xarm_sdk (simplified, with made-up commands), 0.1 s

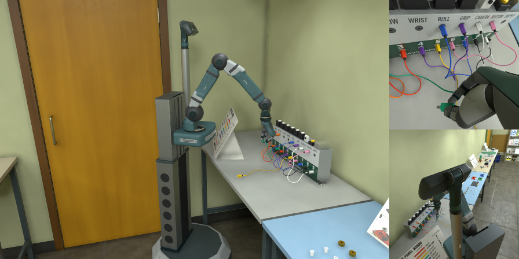R 464 114 171, -48 25 -84, 79 -30 -54, 0, tips 14 39 122, 17 58 124, 7 45 62. Base. Camera 742 -1708 812, -36 89 -30, 93 36 -3
arm.set_servo_cartesian([464.4, 113.7, 170.7, -147.2, -2.9, 67.1])
arm.set_gripper_position(0)
arm.move_thumb(14.1, 38.6, 122.5)
arm.move_index(16.6, 58.4, 124.1)
arm.move_middle(6.6, 44.9, 62.3)
base.move(0.0, 0.0, 0.0)

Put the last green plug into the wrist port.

arm.set_servo_cartesian([478.4, 126.7, 174.3, -150.2, -8.7, 52.9])
arm.move_thumb(20.5, 70.4, 104.5)
arm.move_index(22.6, 25.5, 105.1)
arm.move_middle(6.5, 44.8, 62.3)
base.move(-0.1, 0.0, 0.0)
